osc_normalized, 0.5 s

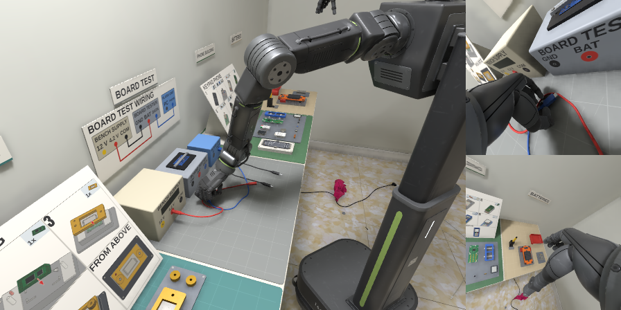R 560 -97 518, 0 0 -100, 100 0 0, 81, tips 13 -10 103, 18 89 104, 3 89 105, -11 90 102, -24 88 86. L 214 635 12, 1 0 -100, -2 -100 0, 11, tips 14 -23 90, 14 -56 91, 5 -37 63, -8 -34 55, -17 -33 50. Base. Camera -430 884 596, 76 -39 -52, -47 -89 -1

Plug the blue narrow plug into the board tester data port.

[0.000, 0.000, 0.000, 0.000, 0.000, 0.000, -1.00, 0.000, 0.000, 0.000, 0.000, 0.000, 0.000, 0.000, 0.000, 0.000, 0.000, 0.000, 0.000, 0.000, 0.000, 0.000, 0.000, 0.011, -0.052, 0.001, 0.005, 0.008, 0.72, 0.000, 0.000, 0.000, 0.000, 0.000, 0.000, 0.000, 0.000, 0.000, 0.000, 0.000, 0.000, 0.000, 0.000, 0.000, 0.000, 0.000, 0.000]
